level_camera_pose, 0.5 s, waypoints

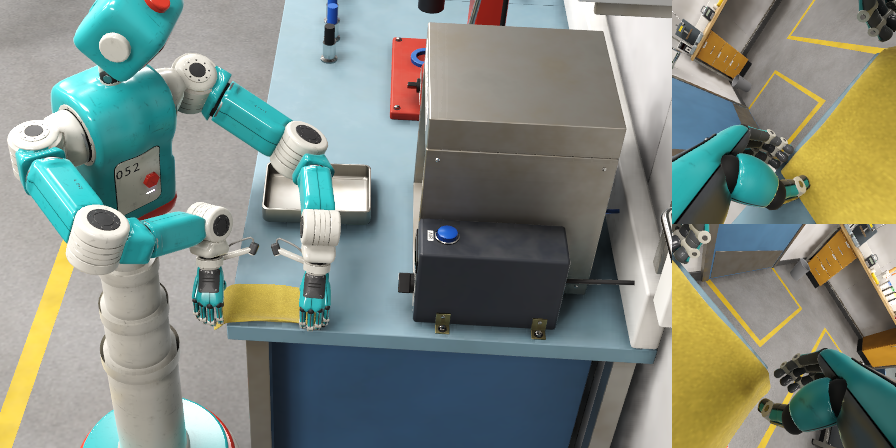R -165 1320 1248, 6 98 18, -5 19 -98, 22, tips 10 15 82, 14 47 83, 3 47 83, -8 47 80, -18 49 72. L -19 1318 1240, -4 98 20, 6 -19 98, 23, tips 10 -15 82, 14 -47 83, 3 -47 83, -8 -47 80, -19 -49 72. Camera 2215, 2 67 74, 100 -2 0
R459830562506598518495519402022t500500500i500500500m500500500r500500500l500500500 L495830560496598520506481598023t500500500i500500500m500500500r500500500l500500500

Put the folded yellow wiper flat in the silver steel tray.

R459824561505599509495509401033t500495500i500505500m500505500r500505500l500506500 L495824560495599511507490599034t500506500i500494500m500495500r500495500l501494500
